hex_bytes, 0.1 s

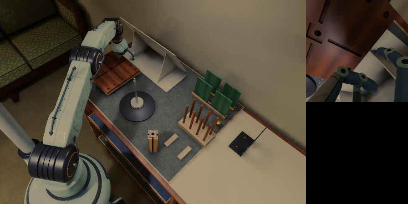R -171 963 964, 11 99 11, 68 -16 72, 75, tips 0 28 102, 47 27 146, -47 27 147. Base. Camera 1876, 0 83 56, 100 0 0

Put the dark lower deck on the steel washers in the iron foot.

8128118187FD80E82A789800800800800800800800800800800800800
